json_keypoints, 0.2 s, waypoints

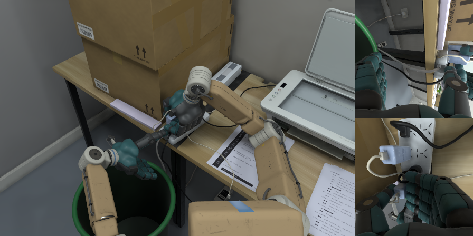R 606 -402 811, 35 1 -94, -93 13 -35, 24, tips 0 -58 180, 43 -9 171, 14 -9 171, -14 -9 171, -43 -9 171. L 641 -304 708, -23 -86 -45, -13 -43 89, 156, tips 0 97 180, 43 -93 183, 14 -93 183, -14 -93 183, -43 -93 183. Camera 67 212 1632, 47 -54 -69, -76 -65 -1
{"right": {"points": [563.4, -403.5, 923.7, 626.1, -405.2, 819.1, 585.6, -399.6, 803.9], "thumb": [0.0, -58.3, 180.1], "index": [42.7, -8.9, 170.7], "middle": [14.2, -8.9, 170.7], "ring": [-14.2, -8.9, 170.7], "little": [-42.7, -9.0, 170.6]}, "left": {"points": [668.6, -200.5, 762.3, 628.9, -341.9, 786.7, 652.2, -265.6, 629.4], "thumb": [0.0, 96.8, 180.0], "index": [42.7, -93.4, 183.4], "middle": [14.2, -93.4, 183.4], "ring": [-14.2, -93.4, 183.4], "little": [-42.7, -93.4, 183.4]}}

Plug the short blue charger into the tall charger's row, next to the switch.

{"right": {"points": [564.2, -404.6, 923.4, 620.4, -405.0, 816.4, 594.0, -401.2, 806.3], "thumb": [0.0, -29.8, 177.7], "index": [42.7, -15.7, 166.6], "middle": [14.2, -16.9, 165.5], "ring": [-14.2, -16.9, 165.5], "little": [-42.7, -15.7, 166.6]}, "left": {"points": [668.3, -200.2, 753.7, 629.3, -340.9, 769.6, 651.7, -261.8, 621.3], "thumb": [0.0, 71.8, 189.0]}}
